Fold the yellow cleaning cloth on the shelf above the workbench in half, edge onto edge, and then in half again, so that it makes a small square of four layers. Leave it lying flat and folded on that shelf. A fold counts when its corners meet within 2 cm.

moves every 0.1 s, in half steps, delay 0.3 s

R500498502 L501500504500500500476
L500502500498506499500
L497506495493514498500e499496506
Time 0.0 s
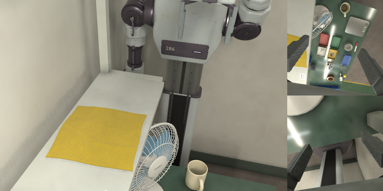C535 R495715446500600500403500523104e493671520 L538568404500600500597500478104e585505445

L493512489487522497500e503492514
L492516485484528496500e504496509
L492516483483532496500e504500501
L489518480483534496500e505500497
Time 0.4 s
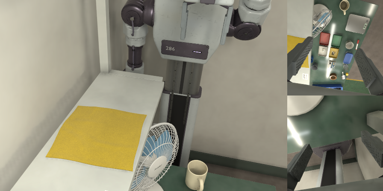C535 R495715446500600500403500523104e493671520 L537569403502600495595497469080e585504447

L487518481483536496500
L487518481483536496500
L487518482483534496500
L487518482483534496500e506508484
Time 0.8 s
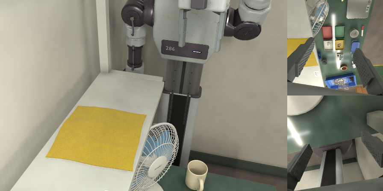C535 R495715446500600500403500523104e493671520 L535573398503598483584488447080e586503447

L487516482483534496500e509512479
L487518481481534497500
L487518482480534495500
L486518483482534494500
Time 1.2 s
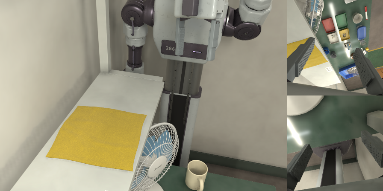C535 R495715446500600500403500523104e493671520 L532577394500595470568478430080e588505444

L486516485483534496500
L484518483483534496500
L484518483483534496500
L486520483483534496500
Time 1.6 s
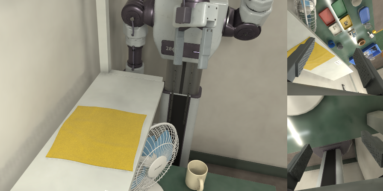C535 R495715446500600500403500523104e493671520 L528582390495591458547465419080e590506442

L486520483483534496500
L484518485483534496500e505506488
L484518485482534494500
L484520485482534494500
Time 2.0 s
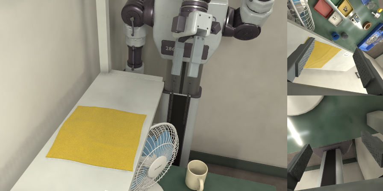C535 R495715446500600500403500523104e493671520 L525586385486585449525454415080e591507439

L484520485483534496500
L484520485483534496500
L482520486483534496500
L485520487483534496500
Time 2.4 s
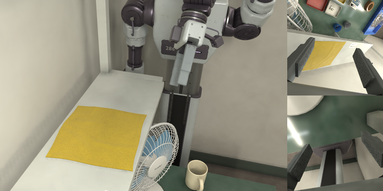C535 R495715446500600500403500523104e493671520 L521591382476579444501442418080e593509436

L485520487483534496500e514520474
L483520488483534496500
L481520490483534496500
L483522490482534494500
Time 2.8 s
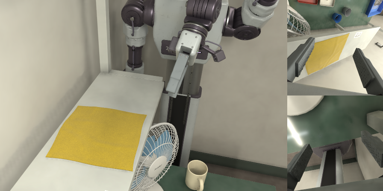C535 R495715446500600500403500523104e493671520 L517595378464573442479433429080e596513431

L483522488483534496500
L483522488483536496500
L483524490483536496500
L484524492483534496500
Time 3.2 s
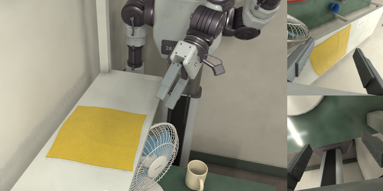C535 R495715446500600500403500523104e493671520 L513600375452567443461426446080e600519424

L484522492483534496500
R500500502 L484522492480534495500
L484524492480534495500e528558464
L484524492483534496500e532568461
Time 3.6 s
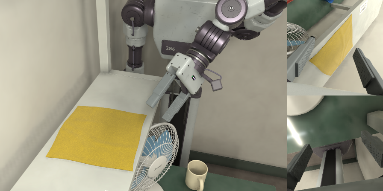C535 R495715446500600500403500523104e493671520 L509606373441562449446422467080e605528417

L484524492484534496500
L484524492483536496500
L486522495484532496500
L489516498487522497500
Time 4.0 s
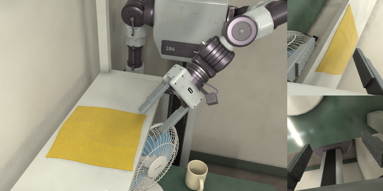C535 R495715446500600500403500523104e493671520 L506611370431559457438422492080e610540410

L494508499492512500500
hold
L500498502500502500500
hold
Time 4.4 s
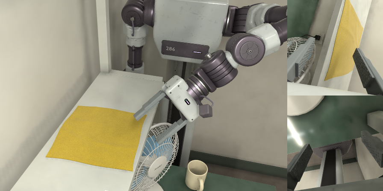C535 R495716446500600500403500523104e493671520 L503615369426556464437423510080e612546407

hold
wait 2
L499498504
L499498506
hold
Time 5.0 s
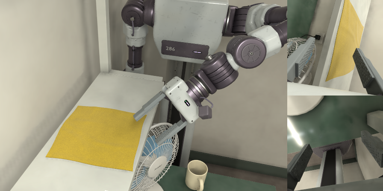C535 R495716446500600500403500523104e493671520 L503615369426557465437423510080e612546407

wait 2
L500500502
L500506502
L502510500
L501510498
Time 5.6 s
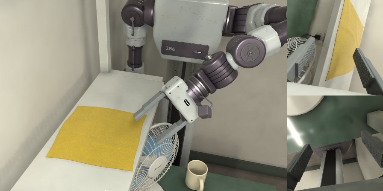C535 R495716446500600500403500523104e493671520 L503615369426557465437423510080e612546407

L501508498
L502510500
L502510500
L502510500e502518493
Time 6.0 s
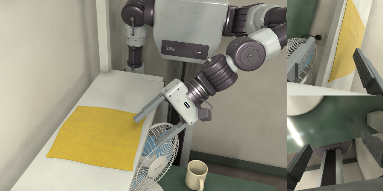C535 R495716446500600500403500523104e493671520 L503617368426557465437423510080e612548406

L500510500e502518493
L502510500e502520493
L502508500e502518493
L500508502e501516494
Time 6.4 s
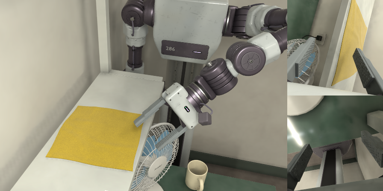C535 R495716446500600500403500523104e493671520 L504620368426557465437423510080e612551405

L499508502
L500508502
L500508502
L501508504
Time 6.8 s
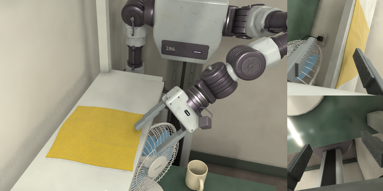C535 R495715446500600500403500523104e493671520 L504622367426557465437423510080e613553404

L501508504
L500508502
L500508502
L499508502
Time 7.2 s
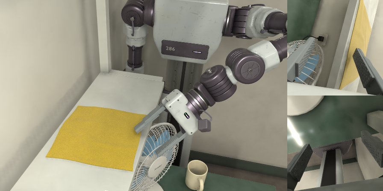C535 R495716446500600500403500523104e493671520 L504624367426557465437423510080e613555404

L500498502
hold
hold
hold
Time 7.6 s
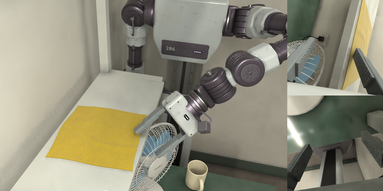C535 R495715446500600500403500523104e493671520 L504625367425556465437423511080e613556403

hold
hold
L499500504500498498500
L501502504
L511502502
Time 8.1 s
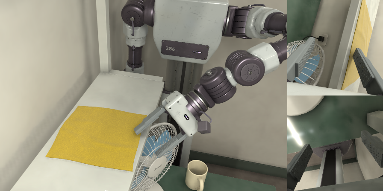C535 R495716446500600500403500523104e493671520 L504624367425557465437423510080e613555404

L520502499
L528502495
L530502495
L526502496
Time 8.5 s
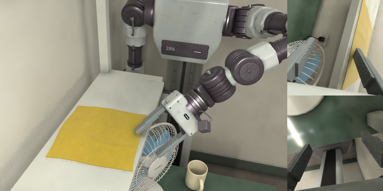C535 R495716446500600500403500523104e493671520 L506624367426557464436423510080e615555404

L518502498
L510502500
L504500501
L502490501
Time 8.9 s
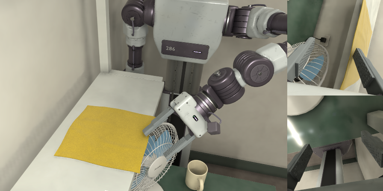C535 R495715446500600500403500523104e493671520 L510624366426557464437423510080e619556405

L500478502
L499466502
L499466504e500476508
L501478504e497484505
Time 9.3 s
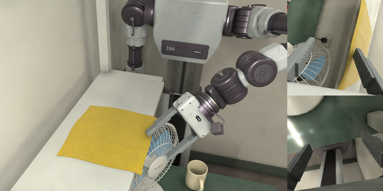C535 R495716446500600500403500523104e493671520 L511623366426557464436424510080e620555405

Le496494501
hold
hold
hold
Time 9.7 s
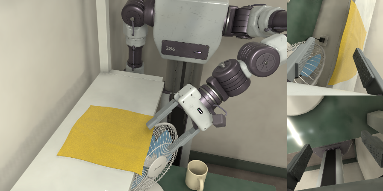C535 R495715446500600500403500523104e493671520 L511618366426557464436424510080e620551407

L477496483501504504495
L457494461502508510500
L449494451503508512500
L450494455501508512485
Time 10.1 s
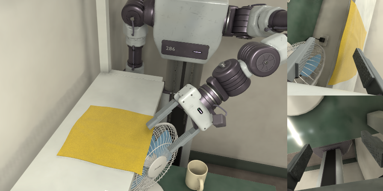C535 R495715446500600500403500523104e493671520 L510618364425556465437423510080e619552406

L467496473
L488500493499502502475
L499498504
L499500506500500500478
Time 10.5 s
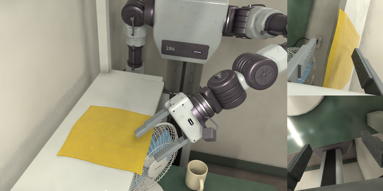C535 R495716446500600500403500523104e493671520 L501618355420552470443419512066e612559402

L499502504
L497504503
hold
hold
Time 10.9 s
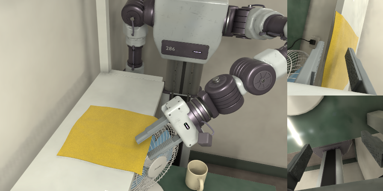C535 R495715446500600500403500523104e493671520 L500618355420551470443419513036e611559402

L501498504500500500468
hold
hold
L500498502
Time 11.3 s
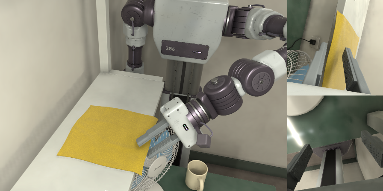C535 R495716446500600500403500523104e493671520 L499619355420551470443419513027e611559402

hold
hold
hold
hold
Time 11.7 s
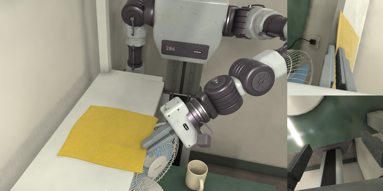C535 R495716446500600500403500523104e493671520 L500618355420551470443419513002e611559402

hold
hold
L499498502496500484500
L499496502492500469500e449442512
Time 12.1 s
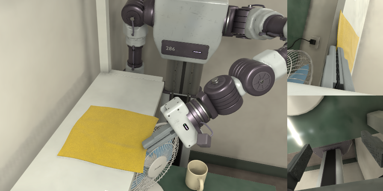C535 R495716446500600500403500523104e493671520 L500618355420551470443419513001e611559402

L499496502490498461500
L499494504490498459500
L499494504490500459500
L500492502490500461500
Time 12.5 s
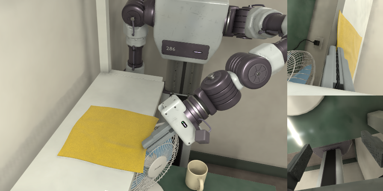C535 R495716446500600500403500523104e493671520 L500618355427561469433428515001e604550404

L500492502490500461500
L500492502490500461500
L497492503491500465500
L495490505492498467500e420488526
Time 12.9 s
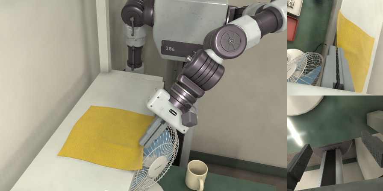C535 R495716446500600500403500523104e493671520 L499617355447577464415450519001e588539409

L497490505492498467500e418494526
L495488503492500467500e416500529
L483482506493500473500e416508529
L469476510495500479500e419516530
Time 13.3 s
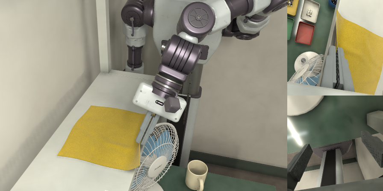C535 R495716446500600500403500523104e493671520 L498615355468585459406474521001e572535415

L458472514492504485500e429518528
L452474516490506492500e442518523
L450478514492506502500e460520512
L448484515497506511500
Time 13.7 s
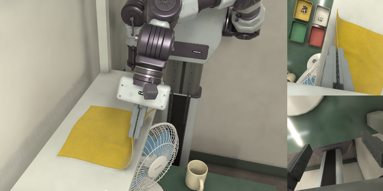C535 R495716446500600500403500523104e493671520 L494612356483588455403493522001e556537421

L442492514503504520500
L442498514506500523500
L464500511504500516500
hold
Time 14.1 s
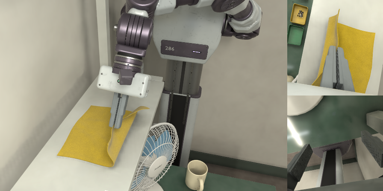C535 R495716446500600500403500523104e493671520 L482608359479586453404491527001e551540423

L501496504
hold
hold
hold
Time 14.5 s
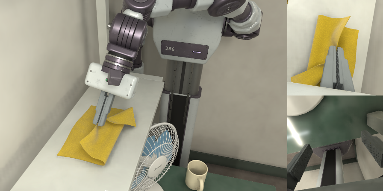C535 R495716446500600500403500523104e493671520 L475608360471584455405482526001e550541422

hold
L505500503
L507500502
hold
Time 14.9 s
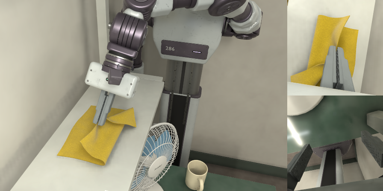C535 R495716446500600500403500523104e493671520 L475608360471584455405482526001e550541422

L506498501
hold
hold
hold
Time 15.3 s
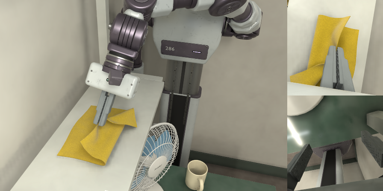C535 R495716446500600500403500523104e493671520 L475608360471584455405482526001e551541422

L499500504501500504500
L480508509503500512500
L458520512505500521500
L448530515507500527500
L452532514507500529500
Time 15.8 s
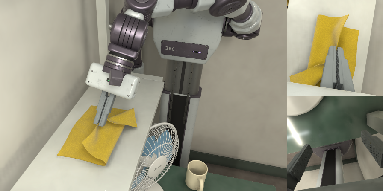C535 R495716446500600500403500523104e493671520 L474608361470584455406480526001e551542421

L466524511506502523500
L480514509503502514500
L491506506501500506500
hold
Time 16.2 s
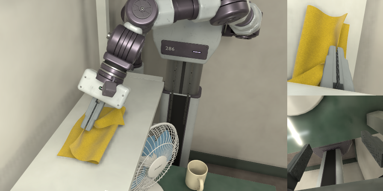C535 R495716446500600500403500523104e493671520 L464615363455579459411462524001e553549416

L503498503500500502500
hold
hold
hold
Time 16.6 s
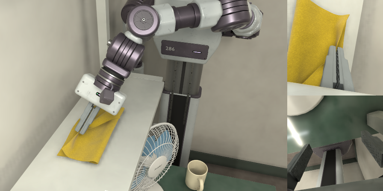C535 R495716446500600500403500523104e493671520 L462616364452578460412459524001e554550415

hold
L503494503500500500515
L501492504500500500514
L491494504
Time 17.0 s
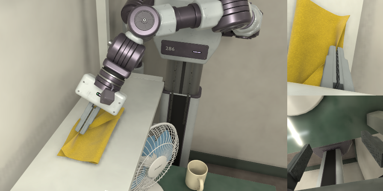C535 R495716446500600500403500523104e493671520 L462616363452578460413458524001e554550415

L481496507
L478494510
L483486508
L497472503
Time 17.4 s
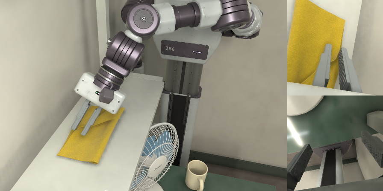C535 R495716446500600500403500523104e493671520 L460615364452578460413458524016e551551417

L512456499498500500515
L532446496
L544446495500502500540
L536464497497514497540
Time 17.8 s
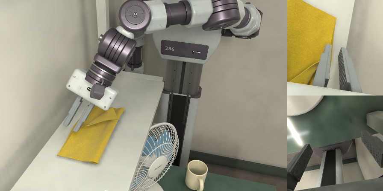C535 R495716446500600500403500523104e493671520 L457610364452578460412458525016e549549419

L521484503494528493540
L512494505492536494540
L510494506492536494537
L514494507492536492500
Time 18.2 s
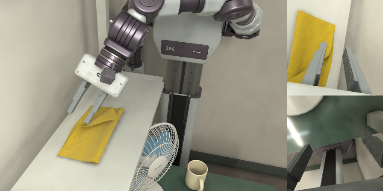C535 R495715446500600500403500523104e493671520 L464603364450578462414460531042e556543417

L515492509490536492500
L515492509490536494500
L515492509492536494500
L514494507492534492500
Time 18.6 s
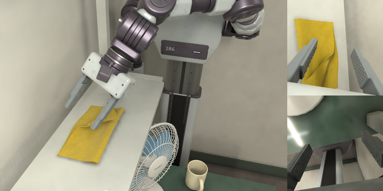C535 R495716446500600500403500523104e493671520 L466602364446579471423468555078e561542416

L514494507492534492500
L515494509492536494500
L516494506492536494500
L516494506490536492500
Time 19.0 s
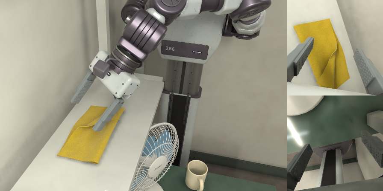C535 R495716446500600500403500523104e493671520 L468601366444581480439476575084e563541415

L516496508490534492500
L516494508492534492500
L516494508492536492500
L516494508492536494500
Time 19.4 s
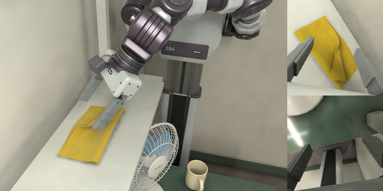C535 R495716446500600500403500523104e493671520 L471600367445583490460484590084e562540416

L516496508492536494500
L518494506492536492500
L516494506492534492500
L516496508490534492500
